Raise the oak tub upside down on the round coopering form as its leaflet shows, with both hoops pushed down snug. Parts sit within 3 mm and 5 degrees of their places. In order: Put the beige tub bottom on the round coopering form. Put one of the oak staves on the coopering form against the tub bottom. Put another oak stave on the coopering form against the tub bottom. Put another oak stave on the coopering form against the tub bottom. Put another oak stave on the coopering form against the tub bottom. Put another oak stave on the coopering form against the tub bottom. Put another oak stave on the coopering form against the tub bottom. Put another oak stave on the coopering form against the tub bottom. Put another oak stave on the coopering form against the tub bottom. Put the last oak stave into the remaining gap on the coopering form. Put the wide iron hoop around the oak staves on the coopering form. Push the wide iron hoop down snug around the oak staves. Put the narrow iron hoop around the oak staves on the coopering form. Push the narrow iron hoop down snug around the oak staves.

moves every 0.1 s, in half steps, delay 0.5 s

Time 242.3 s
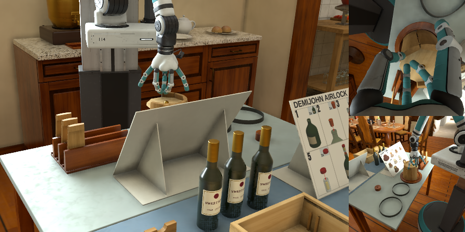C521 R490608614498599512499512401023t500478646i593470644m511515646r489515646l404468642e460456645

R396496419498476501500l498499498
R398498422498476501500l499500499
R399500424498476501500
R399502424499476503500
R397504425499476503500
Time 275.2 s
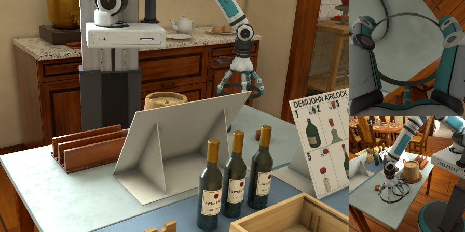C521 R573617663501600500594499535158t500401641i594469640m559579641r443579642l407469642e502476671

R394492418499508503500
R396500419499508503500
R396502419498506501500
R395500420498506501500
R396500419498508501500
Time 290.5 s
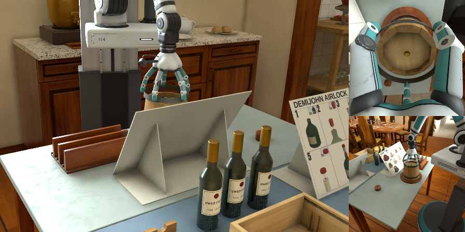C521 R498607603500600500545500590158t500410645i586472646m553572646r448572646l416472646e464458644

R497526504
R498514501
R498504501t500507503i484506505m490489505r507489504l519507505
hold
hold
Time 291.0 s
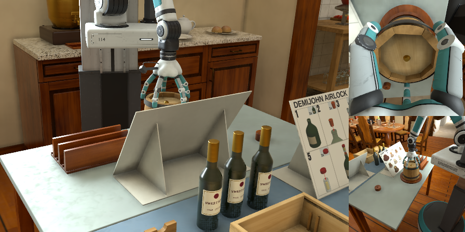C521 R498616603500600500545500590158t500410645i586472646m553572646r448572646l416472646e468463639

R496500500t500504501i492503503m495494502r503494502l509504503
R494500501t500500499i500499500m500499500r501500500l501500500
R494500501t500499500i501500500m501500500r500501500l499500500
R496498502i501500500m501500500
R496484502t500499500i501500500m500501500r500500501
R496472502r499500500l500500501
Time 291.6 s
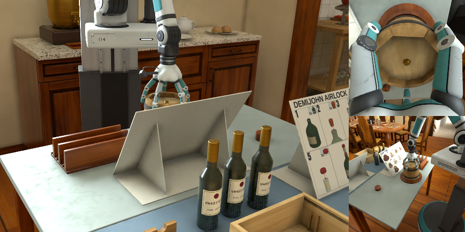C521 R498618603500600500544500590158t500410646i585472646m553572646r448572646l416472646e469464638

R496476502t500495498i504499498m502504498r497503498l496498498
R498490501t500496498i503499498m502503498r498503498l496499498
Rt500498499l498499498
Rm500501499
Rt500506503i498501501m498498502r502497502l503501502
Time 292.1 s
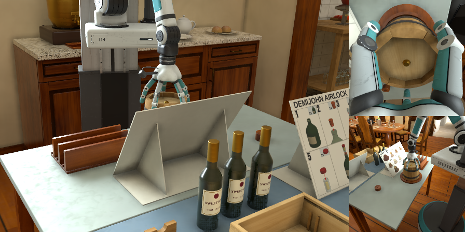C521 R497617603500600500544500590158t500409646i587471645m554573646r447574646l413472646e469463638

R496500502t500508503i495502503m496495503r504494502l506502502
R498502501t500505502i492503503m494492502l509503502
R498502501t500503501i491503502m496495501l504501501
R499502503t500504500i497501501m498497500r503496500l503501500
R497508504t500501500i497501500m499498500r502497500l500500501
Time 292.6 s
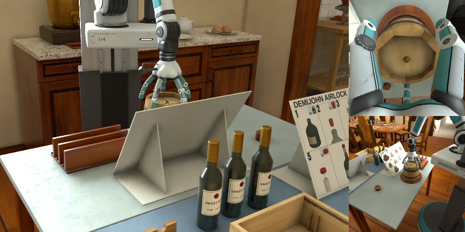C521 R497615603500600500545500590158t500405644i591470644m556577644r444577644l411471644e467462640

R496514502t500501500r500499500l501500500
R497520499t500502501i496501501m497497501r503496502l506502502
R497522499t500507503i491503503m494493503r507491504l513504504
R498522501t500510503i485505504m490487504r511485504l518506504
R496520502t500512503i483505504m489484504r512483504l519506504
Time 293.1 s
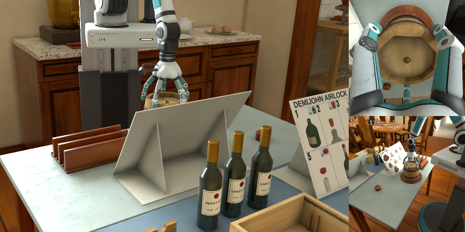C521 R498616603500600500545500590156t500414647i582473647m551569646r449570646l417473646e468463639

R496522502
Rr511484505
hold
hold
R496518502t500505502i491503503m494492503r505492503l509503503
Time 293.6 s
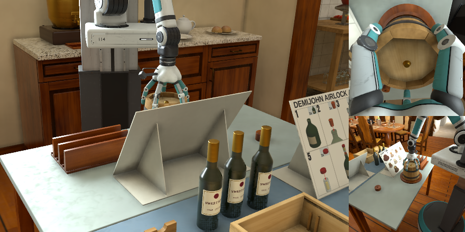C521 R498619603500600500545500590158t500413647i582474646m551570646r449571646l418473646e470465637

R496514502t500499500i500500501m500500501r500499500l500500501
R496508502i501500500m500501500r500501500l499500500
R496502502
R496490502t500500501i500500501m500500501r500500501l501500501
R496478502m500500501r500500501l500500501
R497452504t500496499i504499500m503503500r497503500l496498500
R497428506t500492496i507498497m504506497r495506497l493498497
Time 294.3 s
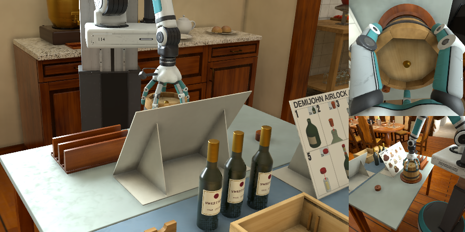C521 R498619603500600500545500589158t500412646i583473646m552570646r449571646l417473646e470465637

R490408516t500490494i509497495m505508495r494507495l492497495
R484398524t500489493i510497493m506508494r494507494l491497494
R479408529t500489492i510496492m506509493r494508493l490497493
R478426527t500491493i509497493m506508493r494508493l491497493
R482448521t500496496r496505495
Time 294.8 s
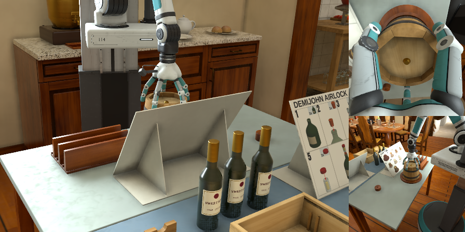C521 R497615603500600500545500590158t500410647i586472646m553573646r447574646l414472646e467462640

R486464516
R491480509
R496490505
R496496502
hold
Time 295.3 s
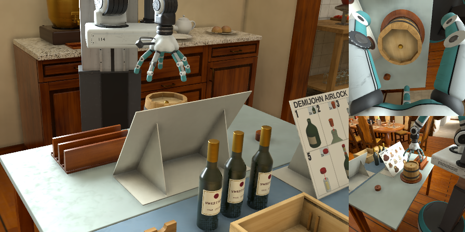C521 R493590610500600500545500590158t500393635i600467637m562586637r438586636l400468637e451448661

hold
hold
hold
hold
hold
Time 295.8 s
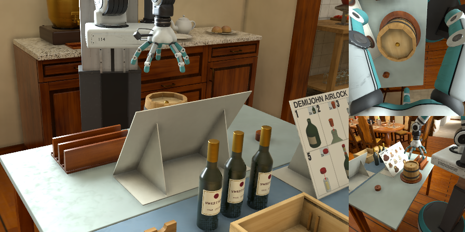C521 R492586611500600500544500590158t500392634i602467635m564588635r436587635l398467635e448448664

hold
hold
hold
hold
hold
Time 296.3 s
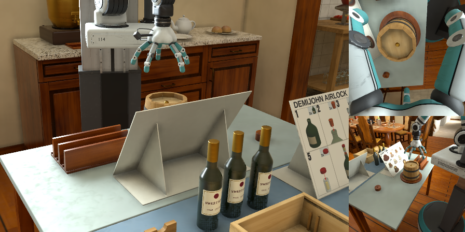C521 R492586611500600500545500590158t500392634i602467635m564588635r436587635l398467635e448448664

hold
hold
hold
hold
hold
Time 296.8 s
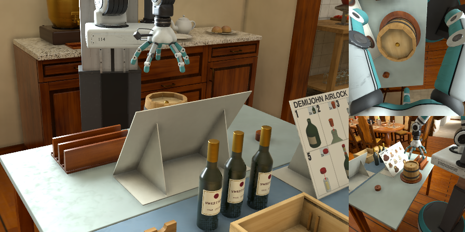C521 R492586611500600500545500590158t500392634i602467635m564588635r436587635l398467635e448448664

done
